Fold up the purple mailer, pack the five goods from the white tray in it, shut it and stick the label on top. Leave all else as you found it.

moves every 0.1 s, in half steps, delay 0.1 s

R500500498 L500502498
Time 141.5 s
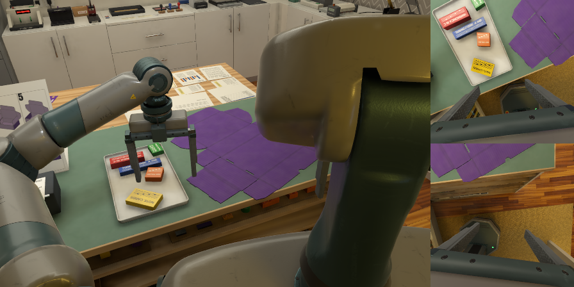C533 R572631394500600500599500510128e647601379 L464631414500600500599500510128e395591370

B501498501
B504493504
B509485509
B513478513
B517471517
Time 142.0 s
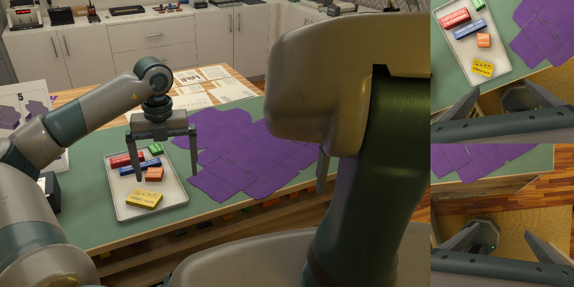C533 R574631398500600500599500513128e650601386 L465632416500600500599500513128e398591371

R504504499 L504500499 B521464521
B526458525
B529453528
B532448531
B534444533
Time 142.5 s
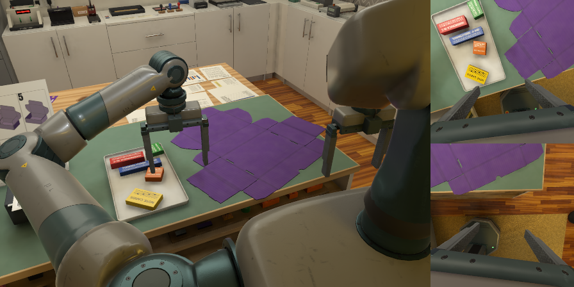C533 R583631419500600500598500522128e659601413 L473631426500600500598500522128e410591376

B536441535
B537439537
B538437537
B539437538
B539438537
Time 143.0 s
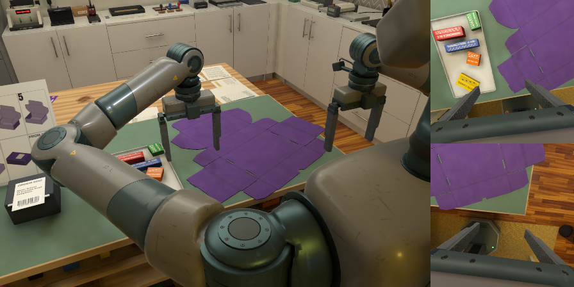C533 R592632450500600500594500534128e669601454 L482632443500600500594500534128e427591384

B538439537
B536442535
B534445534
B532449531
B529452527
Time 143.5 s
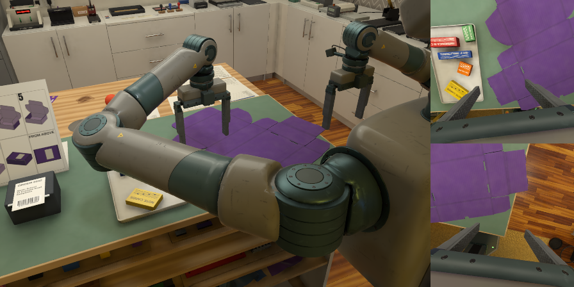C533 R597633482500600499589501546128e671601493 L489632461500600499589501546128e440591392

B525458525
B520465523
B516472519
B513478513
B509485508
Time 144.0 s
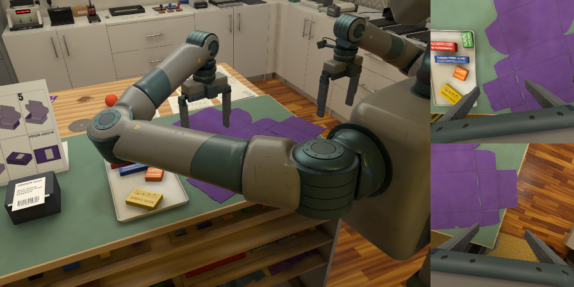C533 R598632498500600500585500553128e672599516 L491631468500600500585500553128e447589397

B505492503
hold
hold
hold
hold
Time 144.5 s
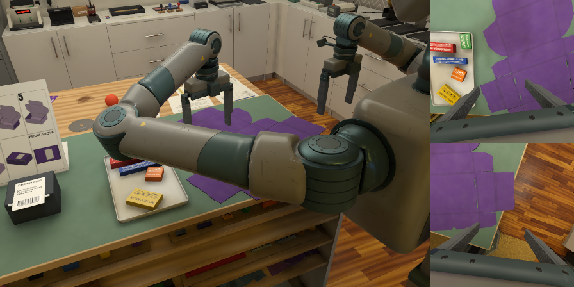C533 R598631499500600500585500553128e673600519 L491631469500600500585500553128e448589399

hold
hold
hold
hold
R503502497 L501502496
L501502496
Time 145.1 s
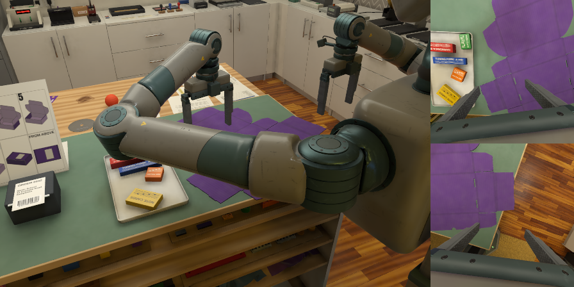C533 R598632499500600500585500553128e673600518 L491632469500600500585500553128e448589399

hold
Re490506500 Le507506512
R499500496
Re490502500 Le507500512
Re490504500 Le507500512
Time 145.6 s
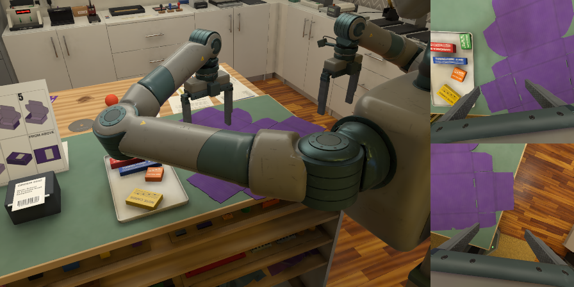C533 R598632499500600500585500553128e674599518 L491632469500600500585500553128e448589399

Re492500498 Le507496512
Re493498496 Le508496510
Re495496497 L501502496e508494510
Re495496495 Le506494510
Re495494495 Le508492510
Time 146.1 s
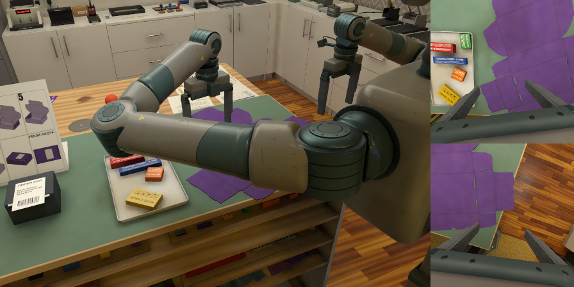C533 R598632499500600500585500553128e675597517 L491632469500600500585500553128e448586398

Re495490495 L502502499e508490510
Re497490495 Le510488509
R499502496e498488493 Le508488510
Re498488493 Le508486508
Re496486493 Le510488509
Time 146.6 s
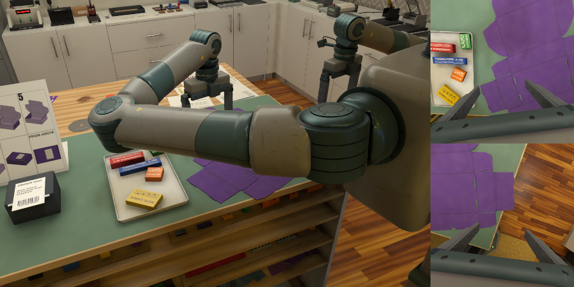C533 R598632499500600500585500553128e677593515 L491632469500600500585500553128e448582396

Re496486493 Le510486509
Re496484493 Le510486509
Re496484493 Le510484511
R501500496e496484493 Le510484511
Re494484492 Le512486511
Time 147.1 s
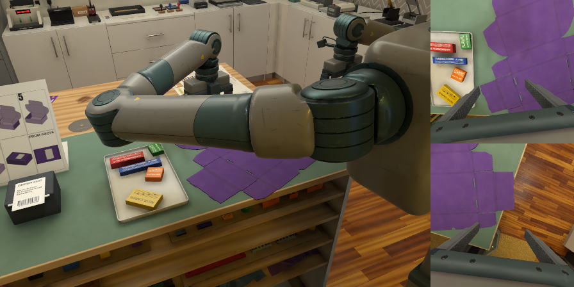C533 R598632499500600500585500553128e679588513 L491632469500600500585500553128e448578395

Re494482492 Le512484511
Re492482492 Le512484511
Re492482492 Le512484511
Re492482492 Le514484512
Re492478492 Le514482512
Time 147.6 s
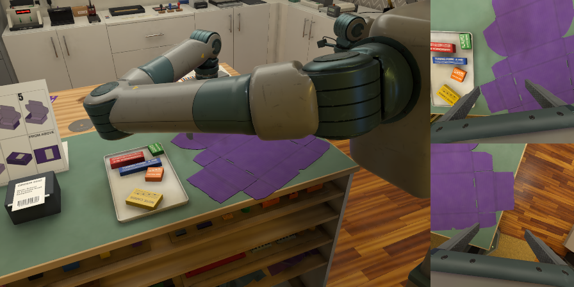C533 R598632499500600500585500553128e681583511 L491632469500600500585500553128e449573394

Re490476491 Le514480512
Re490476491 Le516478512
Re490476491 Le516478512
Re489474493 Le515478514
Re487476495 Le515480514
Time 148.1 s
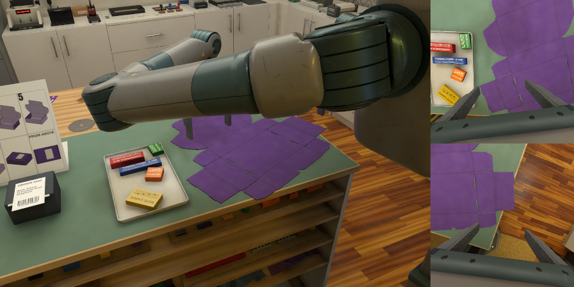C533 R598632499500600500585500553128e683577508 L491632469500600500585500553128e450567392

Re487478495 Le515480514
Re485478494 Le517480514
Re485476494 Le517480514
Re483476494 Le519480517
Re483476494 L501500496e519480517
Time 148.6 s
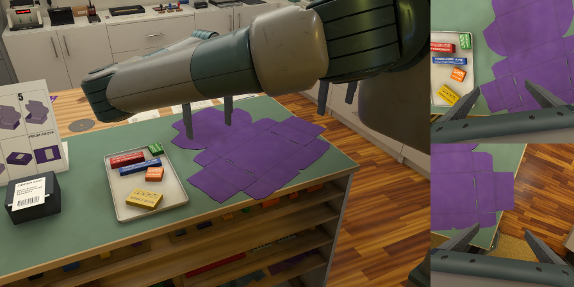C533 R598632499500600500585500553128e684571506 L491632469500600500585500553128e451562392

Re483476494 Le519478517
Re481474493 Le519478517
R501500496e481478495 Le518480519
Re480482497 Le518484519
Re480486499 Le518488521
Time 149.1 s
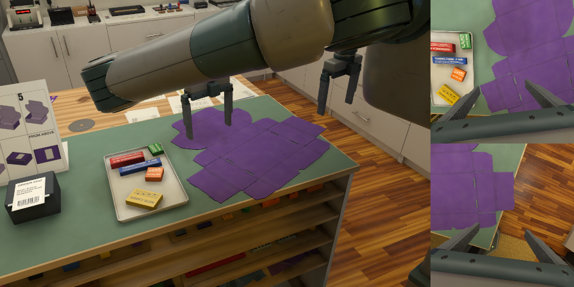C533 R598632499500600500585500553128e685565504 L491632469500600500585500553128e453557391

R500500498e477488501 L503498497e518490521
Re477490503 Le516492520
Re477492503 Le515492522
hold
Re477496503 Le515496522
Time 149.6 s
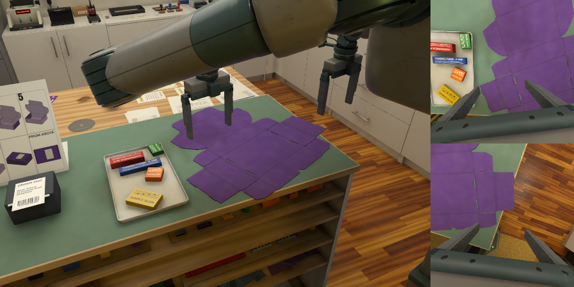C533 R598632499500600500585500553128e685562502 L491632469500600500585500553128e453554390

hold
hold
R501500496
hold
hold
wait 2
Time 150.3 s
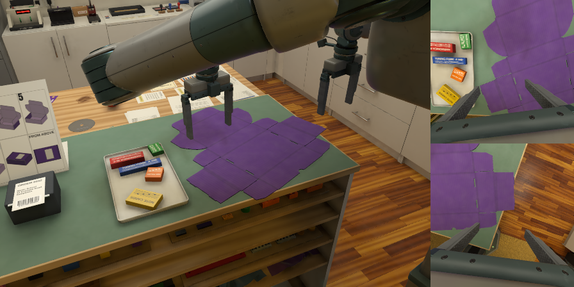C533 R598632499500600500585500553128e685561502 L491632469500600500585500553128e454554390

E510510
E532532
E558557
E571570
E561560
hold
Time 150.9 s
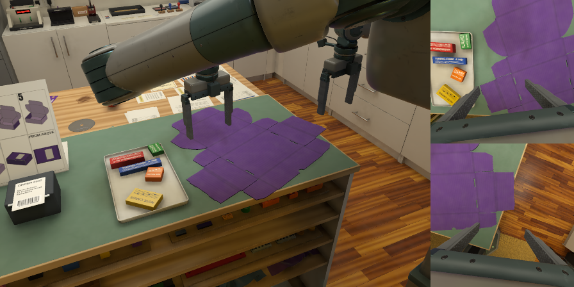C533 R598632499500600500585500553128e685561502 L491632469500600500585500553128e454553390

hold
hold
hold
hold
hold
hold
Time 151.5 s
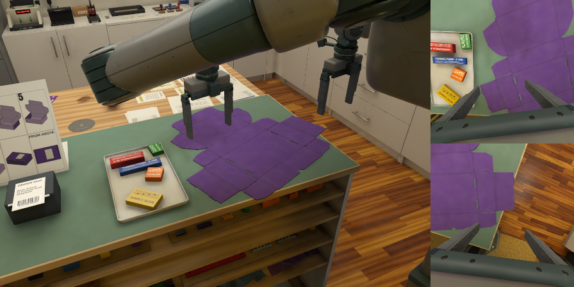C533 R598632499500600500585500553128e685561502 L491632469500600500585500553128e454553390

R479518480500496500460 L519514462500496500460
R456534461499492502460 L539530425500492500460
R437546445498488503460 L553546394500488500460
R432548439498486503460 L557552387500486500460
R432550439498486503460 L560554387500486500460
R432554442498486503460 L562554388500486500460
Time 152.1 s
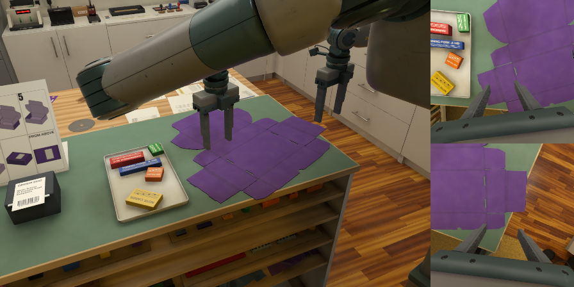C533 R588639491499600498581502559062e674570501 L500639453500600500581500559042e453560379

R434554443497486505460 L561552389500488500460
R437550445497486505462 L561552389498488499486
R444546449497488505500 L558550395498488499500
R451540454498488503500 L552544408499488502500
R469530467 L538530439
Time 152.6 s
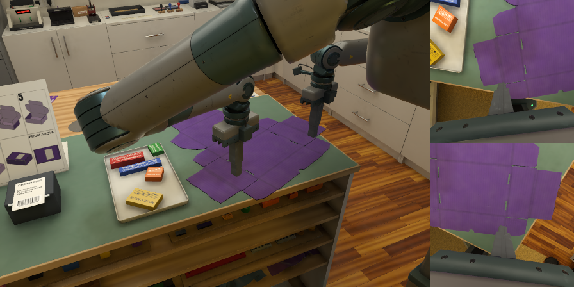C533 R574650480496600496575506566000e661579498 L512649430500600500575500566000e455569366

L522516469
hold
L504502498498500499500
hold
hold
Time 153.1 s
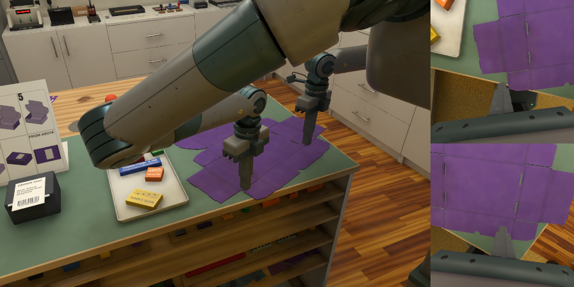C533 R571652477496600495573506568000e659580497 L515652425500600500573500568000e456571364

hold
L502502497
hold
R502502497 L503504495
R503504495 L504504493
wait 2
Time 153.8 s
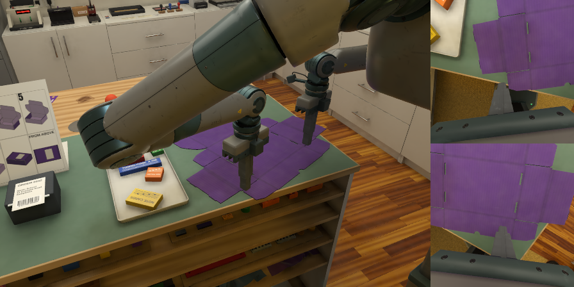C533 R571652477496600495573507568000e659580497 L515652424500600500573500568000e456571364

hold
hold
R504526498 L502534497
R507550497 L502562497
R508560495 L500574496
R505550496 L503560499
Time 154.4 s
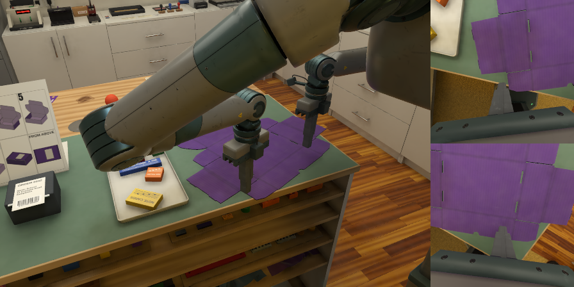C533 R571657477496600495573506568000e659582495 L515658424500600499573500568000e458574363

R503540495501500503500 L512538507
R504536498e488514488 L523520516
R501494498500500500500e483494508 L499506502500500500514
L501504503500500500505
L498502503
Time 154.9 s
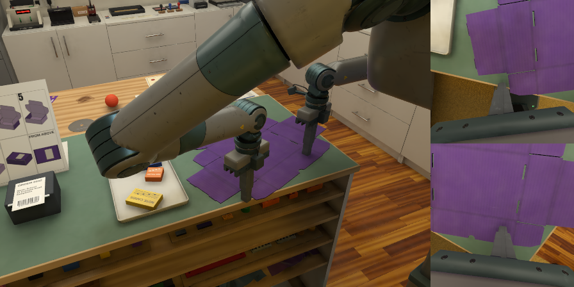C533 R572662476495600495573507568000e659583494 L516663424500600500573500568014e459575363

L500500500500500500500
hold
R505498496
hold
hold
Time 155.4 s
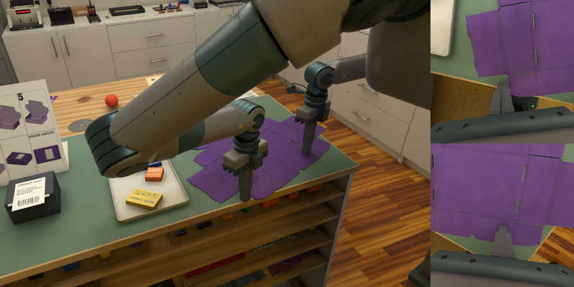C533 R572661476495600495573507568000e659583495 L515663424500600500573500568000e459575363

R501502498
hold
hold
R501504498 L500502500
R501508498 L497502505
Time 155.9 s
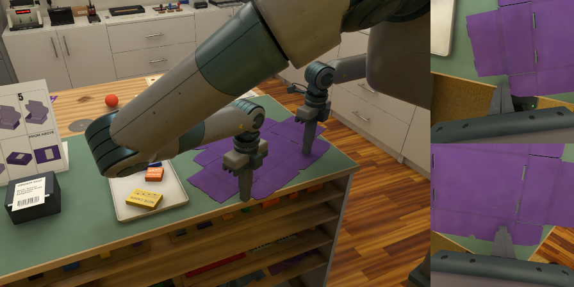C533 R571661477495600495573507568000e659583495 L515663424500600500573500568000e459575363

R502512501502500501500 L494502510
R502514501 L494502510500502500500
R502516501 L494506506
R503518499 L497510501
R503520499 L502512501
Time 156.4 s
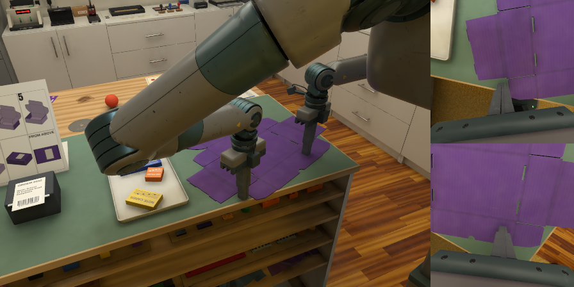C533 R571662477495600496573507568000e659583494 L514663426500600500573500568000e458574364

L508510502
L512510507
L515510509
L519510512
L521510515
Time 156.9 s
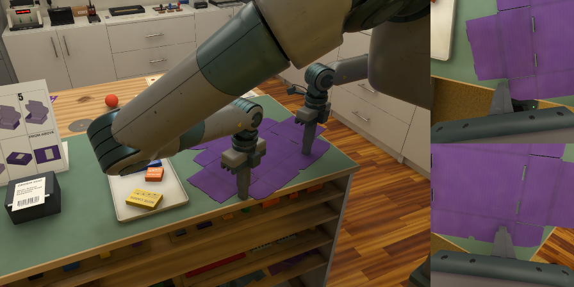C533 R571662477495600496573506568000e659583494 L514663427499600499573501568000e459575366

L523510516
L519508514
L517506510
L515504509505500496500
L514502508509500489500
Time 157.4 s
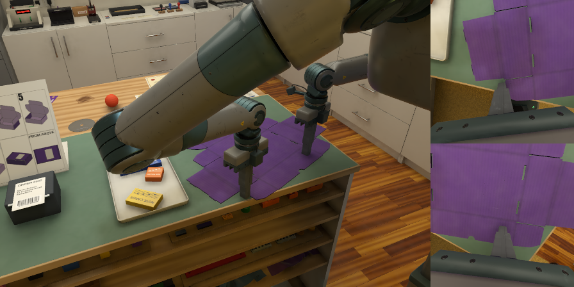C533 R571662477496600496573506568000e659583494 L515663428499600499573502568000e460576368

L514498508515500483500
L513494510521502478500
L511490509524502477500
L511486509521500478500
L510490506515500483500
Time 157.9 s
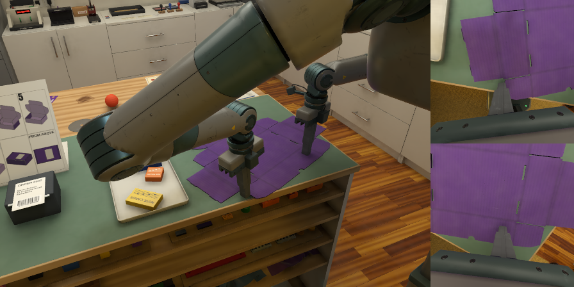C533 R571662477495600496573506568000e659583494 L516662428511599510572485567000e456572357

hold
hold
hold
R497520505 L515486509
R492520509 L519472514
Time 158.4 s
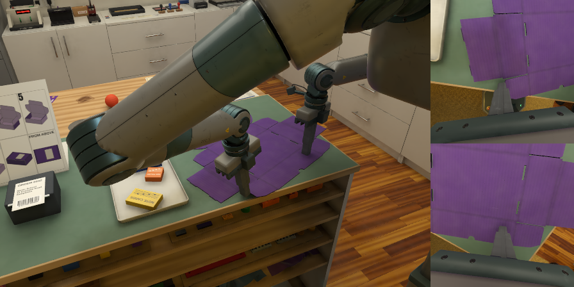C533 R571662477496600496573506568000e659583494 L516661428515598513572481567000e455571354

R489520510 L530462523
L539462531
L549462542498502503500
L561464554494502506500
R504502505500500500514 L485512486499500502500
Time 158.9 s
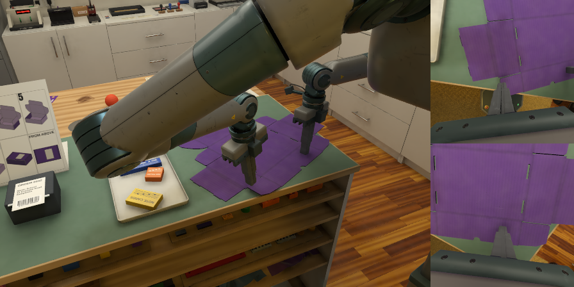C533 R570662478496600496573506568000e658583495 L523652435513598512572482567000e457572364

R506500506500500500505
hold
R500502493500500500500 L489506484
hold
R509492508 L506496501
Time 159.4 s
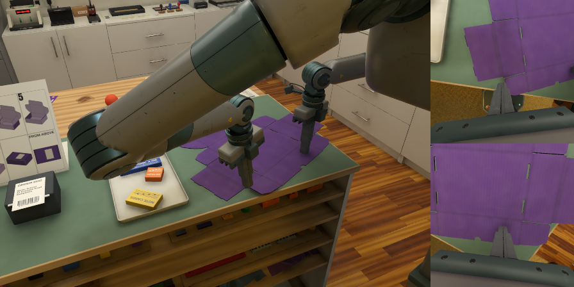C533 R570662479496600496573505568000e658582495 L518655431514598513572481567000e455570357

R520466524 L511484505
R535452547503498499500 L519478512499498502500
R554462573 L526484518498498503500
R567482593504498498500 L534496525
R575496607502498497500 L535502531495498504500
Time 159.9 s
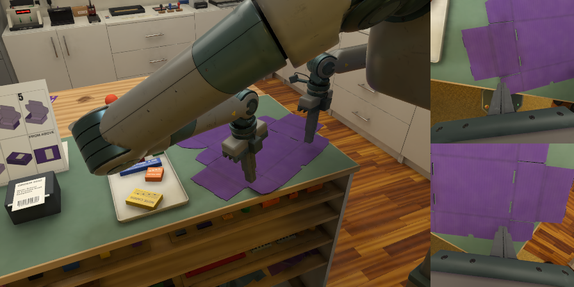C533 R578655490497600497573504568000e666575500 L521652434513598512571482568000e456572362

R573496610502496497500 L537504535495498504500
R571496609502496497500 L536502534495498504500
R570494608504496498500 L534504533497498505500
R571494609 L534502533497498505500
R567500609504498498500 L537502532497498505500
